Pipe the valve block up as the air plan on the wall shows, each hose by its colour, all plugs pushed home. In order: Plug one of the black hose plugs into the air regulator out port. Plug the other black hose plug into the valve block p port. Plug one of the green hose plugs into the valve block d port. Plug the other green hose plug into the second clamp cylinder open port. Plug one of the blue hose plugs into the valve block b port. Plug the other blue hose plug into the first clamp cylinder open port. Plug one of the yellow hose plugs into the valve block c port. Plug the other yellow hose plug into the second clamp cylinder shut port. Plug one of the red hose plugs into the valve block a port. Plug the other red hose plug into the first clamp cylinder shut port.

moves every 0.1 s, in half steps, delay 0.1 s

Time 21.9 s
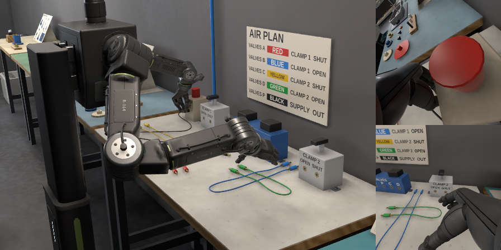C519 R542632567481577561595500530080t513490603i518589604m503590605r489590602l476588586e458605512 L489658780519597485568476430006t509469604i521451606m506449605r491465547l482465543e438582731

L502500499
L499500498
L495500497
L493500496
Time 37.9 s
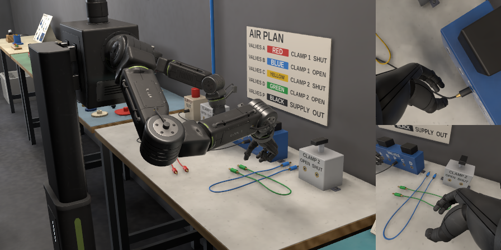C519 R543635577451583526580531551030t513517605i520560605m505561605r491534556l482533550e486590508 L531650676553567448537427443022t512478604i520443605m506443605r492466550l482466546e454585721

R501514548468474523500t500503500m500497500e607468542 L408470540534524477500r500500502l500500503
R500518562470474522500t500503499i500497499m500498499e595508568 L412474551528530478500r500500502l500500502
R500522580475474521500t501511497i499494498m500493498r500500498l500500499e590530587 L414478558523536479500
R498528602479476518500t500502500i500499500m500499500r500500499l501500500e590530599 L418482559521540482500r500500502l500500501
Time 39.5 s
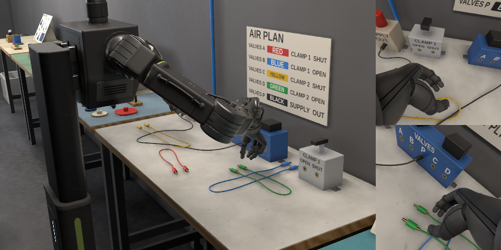C519 R543655626471596502576522562024t512521604i520557605m505557605r491533556l482533550e517595539 L483639712526574438442460428024t513479604i520442605m506442605r492466555l482467550e393564739

R490516526515500452500 L441484550519544482500
R491514522514500460500 L439486549521542480500
L441486550522540478500
L441486548522538476500
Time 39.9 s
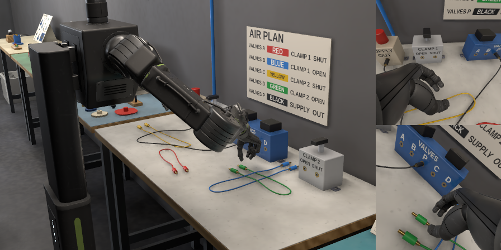C519 R543657631494599509578500562024t512521604i520557605m505557605r491533556l482533550e513600539 L473637720520578441423475442024t513479604i520442605m506442605r492466555l482467550e381560736

L440486547523536473500
L440486545523534471500
L440488547522532466500
L441486548519530463500
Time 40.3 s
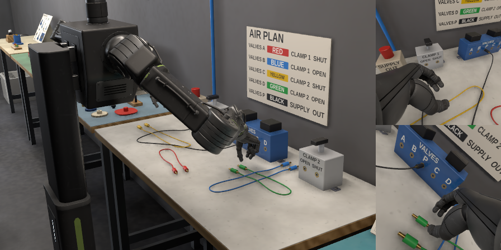C519 R543658631495599509578498562024t512521604i520557605m505557605r491533556l482533550e512601539 L463635729521582447410495456024t513479604i520442605m506442605r492466555l482467550e371559731

L442486546515528460500e448534461
L454488537513522464500e458536468
L473492520508514475500
hold
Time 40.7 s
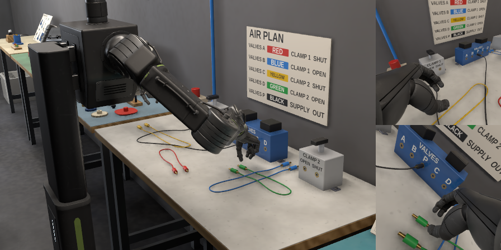C519 R543658631495599509578498562024t512521604i520557605m505557605r491533556l482533550e512601539 L456633736530581450406516469024t513479604i520442605m506442605r492466555l482467550e364563726

hold
hold
hold
R499498498500500498500
hold
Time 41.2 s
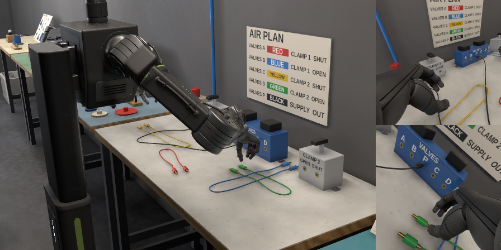C519 R543658631495599509578498562024t512521604i520557605m505557605r491533556l482533550e512601539 L455633736531581450406517470024t513479604i520442605m506442605r492466555l482467550e364564725

L499498496
L499498494
hold
hold
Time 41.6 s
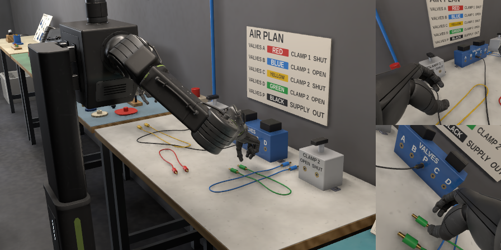C519 R543658631496599509578497562024t512521604i520557605m505557605r491533556l482533550e512601539 L455633736531581450406517470024t513479604i520442605m506442605r492466555l482467550e363564725

hold
R498522501
R497542505502500500500
R497550505
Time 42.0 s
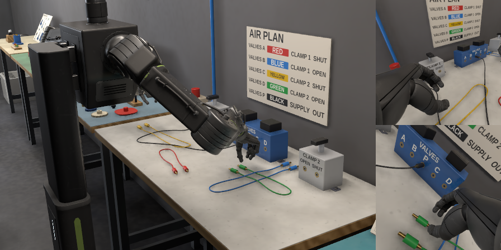C519 R543660631496599510578497562024t512521604i520557605m505557605r491533556l482533550e512602540 L455633736531581450406517470024t513479604i520442605m506442605r492466555l482467550e363564725

R497544503
R498534500
R497526497
R499514498
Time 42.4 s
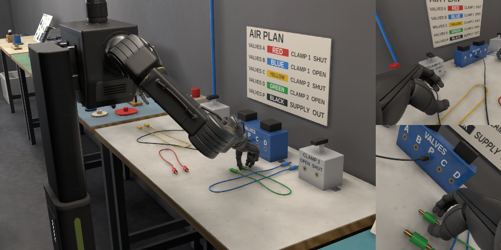C519 R542667632495599510578497562024t512521604i520557605m505557605r491533556l482533550e510605541 L455633736531581450406517470024t513479604i520442605m506442605r492466555l482467550e363564725

hold
R499504498
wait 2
Rt500504500i500495500m500496500
hold
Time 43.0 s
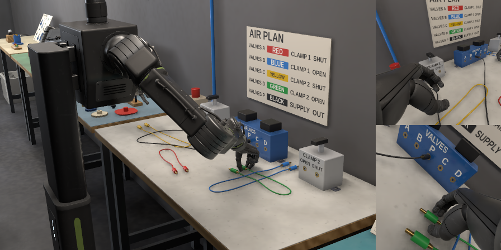C519 R542667632496599510578497562024t512521604i520557605m505557605r491533556l482533550e510605541 L455633736531581450406517470024t513479604i520442605m506442605r492466555l482467550e364564725

Ri500495500m500496500
Rt501505500i500495500m500496500
Ri500495500m500496500
Rt501505500i500495500m500496500
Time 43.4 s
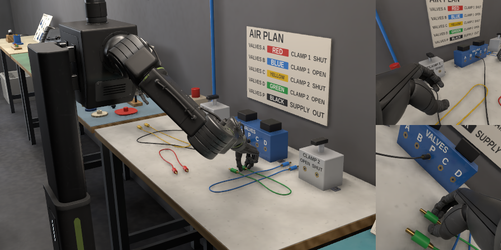C519 R542667632495599510578497562016t512522605i520550605m505552605r491533556l482533550e510605541 L455633736531581450406517470024t513479604i520442605m506442605r492466555l482467550e364564725

Rt501506500i500495500m500496500
Rt501507500i499494500m500496501
Rt501508500i499498500m500496501
Rt501503499i499500499m500495500
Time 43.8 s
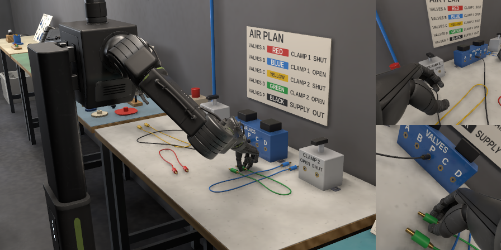C519 R542667632495599510578497562011t512523606i520546606m505547606r491533556l482533550e510605541 L455633736531581450406517470024t513479604i520442605m506442605r492466555l482467550e364564725

Rt501509498i499495499m500498499
Rt502516495i499491497m500497497r500501498l501500498
Rt502523493i498488496m499494497r500500497
Rt502523492i497489495m499493496l501500498
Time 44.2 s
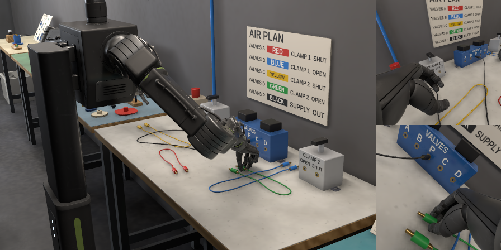C519 R542667632495599510578497562008t512524605i521544606m505545605r491534554l482533549e510605541 L455633736531581450406517470024t513479604i520442605m506442605r492466555l482467550e364564725

R492498506500500500500t503523492r500500498l501500498
R478484522t503524492i496490496m500493496r500500498
R467472537499502504500r500500498l500500498
R461468544496504507500
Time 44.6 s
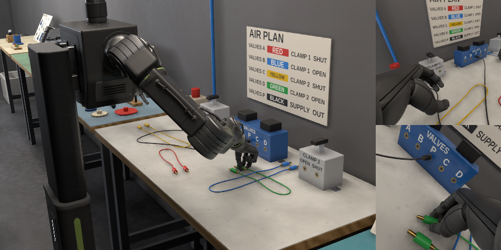C519 R540666634495599510578498562007t509524605i520543606m505545604r492534552l483533547e510606543 L456633736531581450406517470024t513479604i520442605m506442605r492466555l482467550e363564725

R463472543492506515500t505521493i498491496m499493497r500500498l500500498 L497498497
R471480536488510524500t505519495i498492497m499495498r500500498e519502550
R479486530486514532500r500500498l500501498e523498553
R484490525485516538500t505520494m500494497r500501498
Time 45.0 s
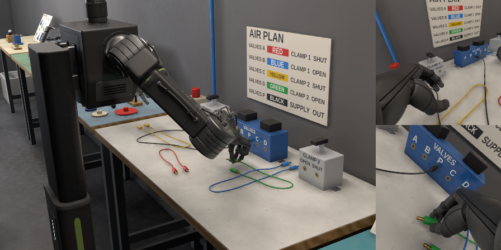C519 R535662641486599506581508558007t509524605i520542606m504545605r492533550l482533545e512607551 L455633736531581450406517470024t513479604i520442605m506442605r492466555l482467550e363564725

R487492522486518542500t505522493i498491496m500492496
R485492521488520542500t505524492i497490496l500501499
R485492521488522542500i497490496m500491496r500501499e523484549
R485494521490522543500e533472545
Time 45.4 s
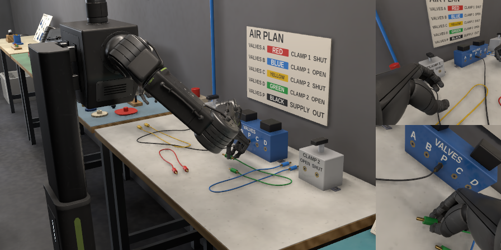C519 R532661645463593501582532548006t508524605i519542605m505545605r492534548l482535543e515607559 L455633736531581450406517470024t513479604i520442605m506442605r492466555l482467550e363564725

R487494522492524541500t506524492r500501499e535464541
R486494523495526540500e532464538
R484492525497530538500e529466534
R482492525498534534500e518478529
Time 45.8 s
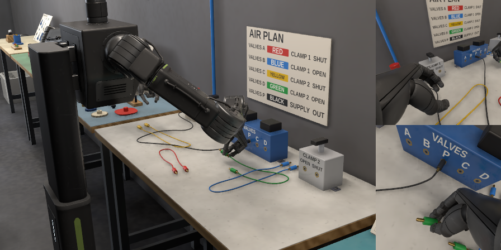C519 R528660650443582504578553535006t508525605i520542605m506545605r492535547l482535543e521601566 L455633736531581450406517470024t513479604i520442605m506442605r492466555l482467550e363564725

R479492528499538531500e509490525
R476490531500540527500t506522494i497492497m499492496r499501500e505494522
R474490533501542521500t506519495i498493497m499493497e504496517
R473490535501544515500
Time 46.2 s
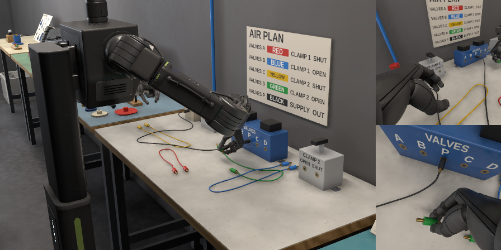C519 R524658655431571518573566518006t508525605i520542606m506545605r491536547l482535543e522600569 L455633736531581450406517470024t513479604i520442605m506442605r492466555l482467550e363564725

R471488534502546511500
R471488534500548508500
R479488528501548506500
R488490516499548504500
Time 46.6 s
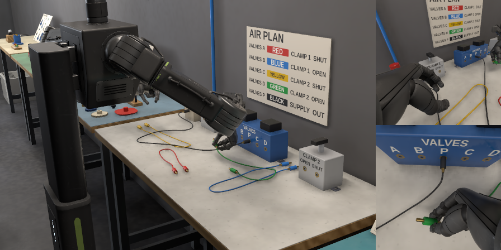C519 R520657662434566536571571499006t508524605i521541605m506545606r491536547l482535543e521601571 L455633736531581450406517470024t513479604i520442605m506442605r492466555l482467550e363564725

R500492498498548501500e498502491
R513496478498550501500e507488477
R523498464498550501500e508486467
R527502455496548501500
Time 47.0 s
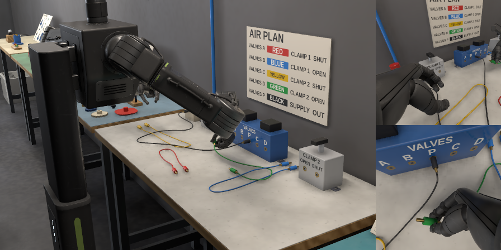C519 R521656662446566552567571478006t508524605i521541605m506545606r491536547l482535543e521601568 L455633736531581450406517470024t513479604i520442605m506442605r492466555l482467550e363564725

R528504451494548501500
R530504450492548500500
R532504450489548502500e503492472
R533504448487546503500e511480478
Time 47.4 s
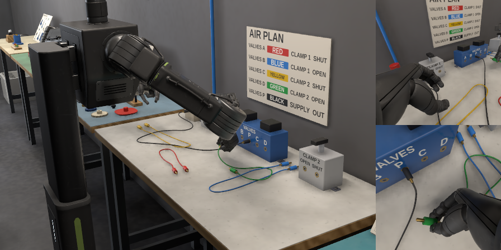C519 R527656655462568563557571458006t508524605i521541605m506545606r491536547l482535543e521601562 L455633736531581450406517470024t513479604i520442605m506442605r492466555l482467550e363564725

R537506447484544507500e517472481
R540504446485542513500e518470486
R543506447486538517500e520466486
R547504449489534522500e519464488
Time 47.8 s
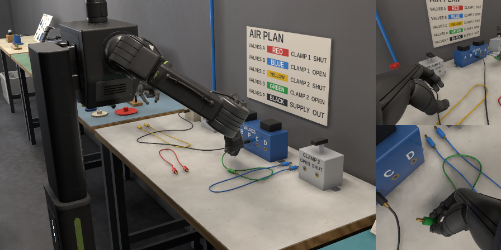C519 R533657647475572565541569440006t508524605i521541605m506545606r491536547l482535543e523596559 L455633736531581450406517470024t513479604i520442605m506442605r492466555l482467550e363564725

R547504458493528521500e516468492
R546502472496520518500
R537502484499512512500
hold
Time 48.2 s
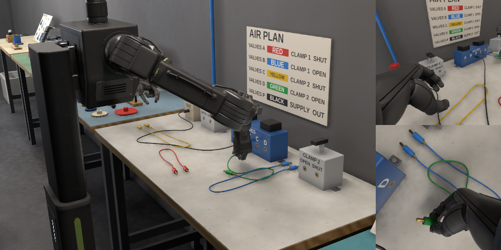C519 R541658641477572566523570432006t508524605i521541605m506545606r491536547l482535543e525592558 L455633736531581450406517470024t513479604i520442605m506442605r492466555l482467550e363564725

R509500496
R503498497
hold
hold
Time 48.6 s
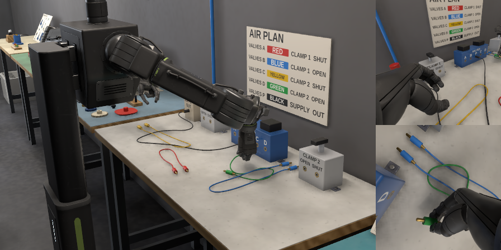C519 R543658640477571566520570432006t508524605i521541605m506545606r491536547l482535543e526592558 L455633736531581450406517470024t513479604i520442605m506442605r492466555l482467550e363564725

hold
hold
R499500496
hold
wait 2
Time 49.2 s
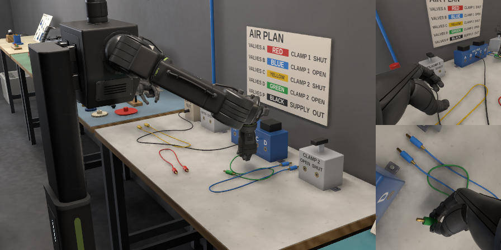C519 R543658640477571566520570432006t508524605i521541605m506545606r491536547l482535543e526592558 L455633736531581450406517470024t513479604i520442605m506442605r492466555l482467550e363564725

R512500501495510511500e509490521
R525502506489520520500e515482541
R537500509485526527500e519478558
R538500511485528529500t506521494i497492497m499492496e517478566
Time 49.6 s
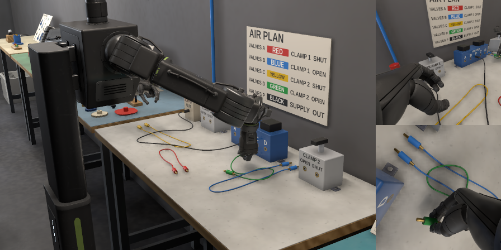C519 R545659640476572565511569428006t508524605i521541605m506545606r491536547l482535543e527590563 L455633736531581450406517470024t513479604i520442605m506442605r492466555l482467550e363564725

R536500513488522524500t506523493i497491497m499491496e512480560
R534498512492516517500t506525492i496490496m498490495e509484556
R530498511t506525492m498489495e505486546
R528496511i495489495e505488540
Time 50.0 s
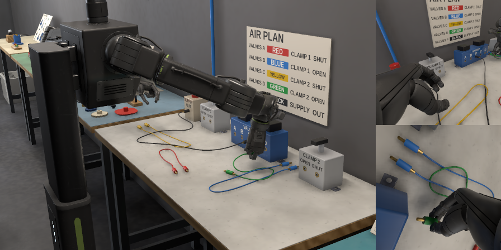C519 R552659643474573564493564424006t508525605i521543606m505546606r491536547l482535543e529587572 L455633736531581450406517470024t513479604i520442605m506442605r492466555l482467550e363564725

R524498510e502488533
R520498509t506522493i498488495m499490495e505490532
R519498508t505520494i501489496m499492496e502490527
R517498508e502490527
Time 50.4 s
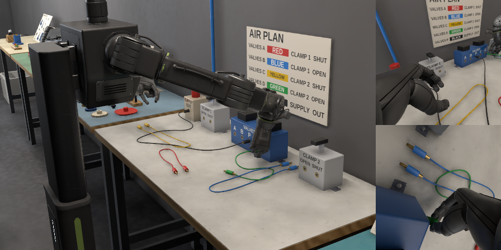C519 R556659645474573564492564423007t509525606i519543606m507545606r491536547l482535543e530585577 L455633736531581450406517470024t513479604i520442605m506442605r492466555l482467550e363564725

R516496510e501490529
R520496511t506521494i496489496m498489495e501490531
R520496511500502498500t507522493i495488495m498487494
Rt507523492
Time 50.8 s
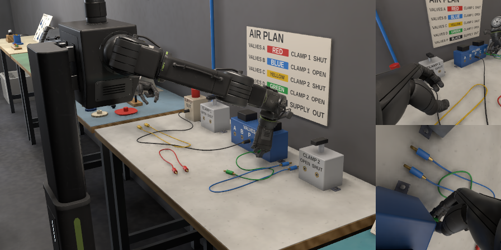C519 R557659646473573563492563423005t507528605i523543606m506548607r491536547l482535543e530583580 L455633735531581450406518470024t513479604i520442605m506442605r492466555l482467550e364564725

hold
hold
hold
hold
